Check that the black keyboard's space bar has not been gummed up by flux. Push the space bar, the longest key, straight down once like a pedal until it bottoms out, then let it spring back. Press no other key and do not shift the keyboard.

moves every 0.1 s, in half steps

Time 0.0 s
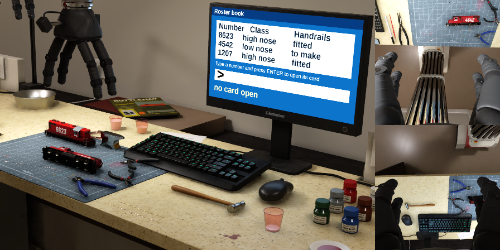C515 R448559551501600501424500565126t518426647i518574647m482574647r482426647e421492475 L386536646500600500576500435126t518574647i518426647m482426647r482574647e312478678

R499498499 L499498499
R499500499 L499500499
R499508499e497520500 L499508499e500512500
R500520500e497540500 L500520500e500526500
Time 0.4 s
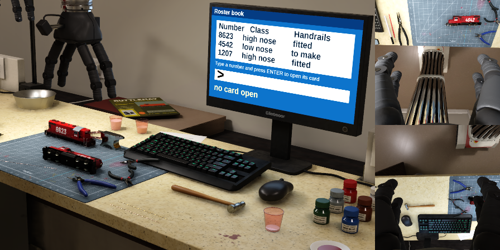C515 R448561551501600501424500565126t518426647i518574647m482574647r482426647e421494475 L386538646500600500576500435126t518574647i518426647m482426647r482574647e312479678

R500532500e497550500 L500532500e501538501
R499540499e497554500 L499540499e501544501
R499546499e497554500 L499546499e500548503
R499550499e499556501 L499548499e500550503
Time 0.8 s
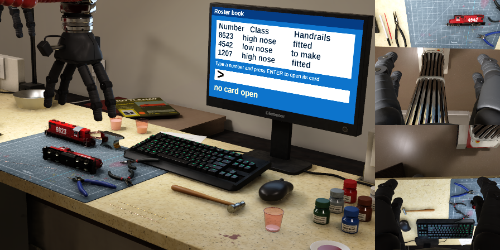C515 R448572551501600501424500565126t518426647i518574647m482574647r482426647e420505475 L386548646500600500576500435126t518574647i518426647m482426647r482574647e312488679

R500548500e499556501 L499548499e501550501
R500540500e499552501 L500540500e500544503
R499542499e499552501 L499542501e500546503
R499540499e499552501 L499540499e500546503
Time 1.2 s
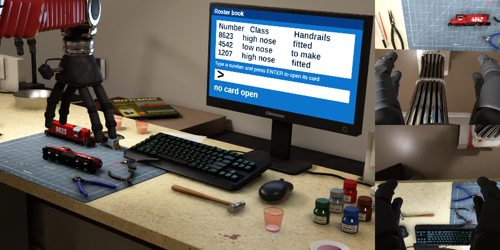C515 R448582551501600501424500565126t518426647i518574647m482574647r482426647e420517475 L386559646500600500576500435126t518574647i518426647m482426647r482574647e312499679

R499540499e499552501 L499540499e501546501
R499538499e499552501 L499538499e503544503
R499540499e499552501 L499540499e501544504
R500540500e499552501 L499540499e503546503
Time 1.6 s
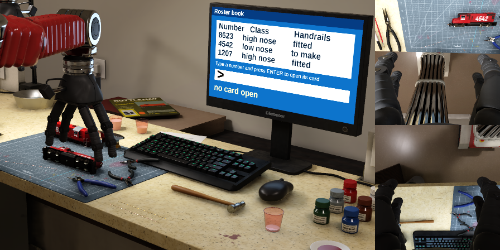C515 R448592551501600501424500565126t518426647i518574647m482574647r482426647e419529476 L386568646500600500576500435126t518574647i518426647m482426647r482574647e312509680

R500542500e497554503 L499542499e503548503
R500536500e499550501 L500536500e503542503
R499538499e497552500 L500536500e503542503
R499534499e496552501 L499534499e501540504
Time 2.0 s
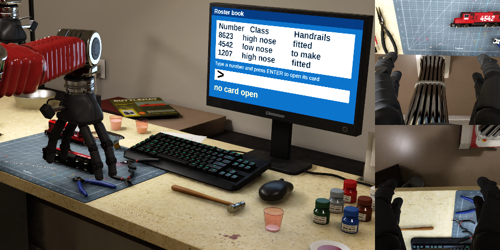C515 R448601551501600501424500565126t518426647i518574647m482574647r482426647e419540476 L386578646500600500576500435126t518574647i518426647m482426647r482574647e313519681

R499526499e496548501 L499526499e501536504
R499514499e499538501 L499514499e503526503
R497506500e499524501
hold
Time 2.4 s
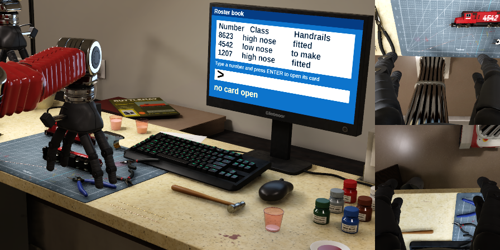C515 R448604551501600501424500565126t518426647i518574647m482574647r482426647e418549476 L386581646500600500576500435126t518574647i518426647m482426647r482574647e313524681

hold
hold
hold
Rt500501500
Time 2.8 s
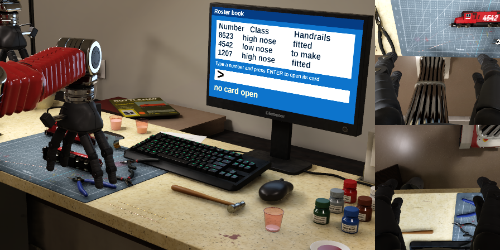C515 R448604551501600501424500565126t518426647i518574647m482574647r482426647e418549476 L386581646500600500576500435126t518574647i518426647m482426647r482574647e313524681

Rt500517507i500492504m500492504r500508504
Rt500550510i500474509m500474509r500526509
Rt500580502i500450510m500450510r500550510
Rt500594479i500450506m500450506r500550506
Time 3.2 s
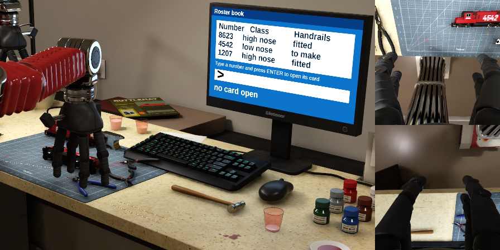C515 R448604551501600501424500565037t518489656i518542657m482542657r482458657e418549476 L385581646500600500576500435126t518574647i518426647m482426647r482574647e313524681

Rt500565476i500458501m500458501r500542501
Ri500476498m500476498r500524498
Rt500514491i500488499m500492499r500508499
Rt498510493i500478495m500495496r500505496
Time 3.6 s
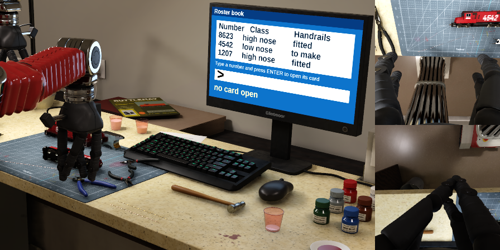C515 R448604551501600501424500565000t518524643i518533658m482512656r482488656e418549476 L385581646500600500576500435126t518574647i518426647m482426647r482574647e313524681

Rt492498500i500473484m500495485r500505485
Rt486484504i500475465m500496467r500504467
Rt485480503i500479455m500500459r500500459
Ri500486460m500503467r500497467
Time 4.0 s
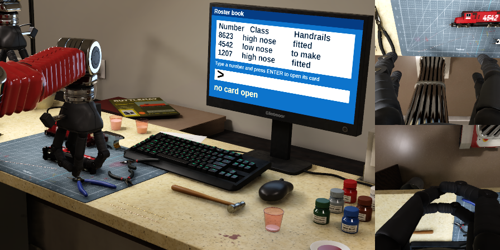C515 R448604551501600501424500565000t503507647i518508621m482507621r482493621e418549476 L385581646500600500576500435126t518574647i518426647m482426647r482574647e313524681

Rt496492500m500505482r500495482
Rt498496500i500504496m500502495r500498496
Ri500502498m500502497r500498498
R501496501t499498500r500499498
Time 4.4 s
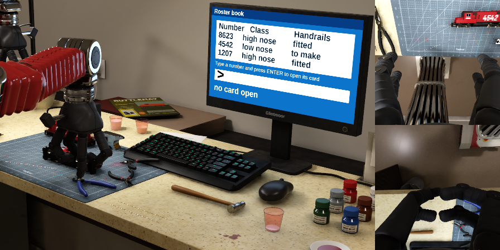C515 R448604551501600501424500565000t500501647i518511610m482510609r482490610e418549476 L385581646500600500576500435126t518574647i518426647m482426647r482574647e313524681

R512494521501500499500
R524490541503500497500m500501500
R528490548504500496500
R526492547e518536541 L500496500
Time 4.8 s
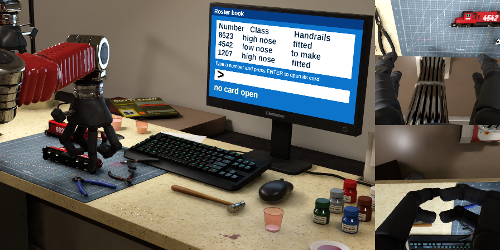C515 R453603560503600502424501565000t500500647i518511609m482511608r482489608e424546482 L385581646500600500576500435126t518574647i518426647m482426647r482574647e313524681

R526494547504502499500e512554547
R526494553506502497500e512548552
R533490568506500494500e516550568
R540488581506500494500
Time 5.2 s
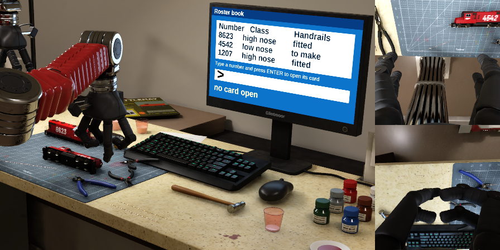C515 R460602574505600506425500566000t500500647i518511609m482511608r482489608e427557495 L385581646500600500576500435126t518574647i518426647m482426647r482574647e313524681

R547486591506500494500
R551486593507500493500
R550490594507500493500
R550496594507502493500
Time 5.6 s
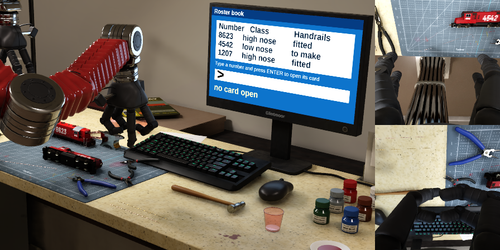C515 R471601595508599510425500566000t500500647i518511609m482511608r482489608e431564517 L386581646500600500576500435126t518574647i518426647m482426647r482574647e313524681

R551498593507502493500
R550498588507500493500
R550498588507500493500
R550500591507502493500
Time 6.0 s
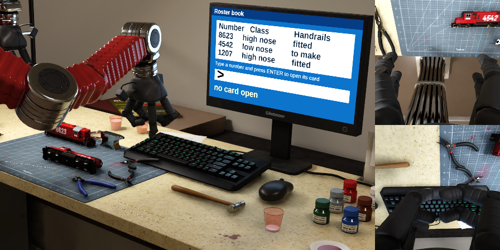C515 R482601615512598514425500566000t500500647i518511609m482511608r482489608e433563538 L386581646500600500576500435126t518574647i518426647m482426647r482574647e313524681

R551504593507502493500
R551508587507502493500
R540514567507500493500
R526516544506500494500
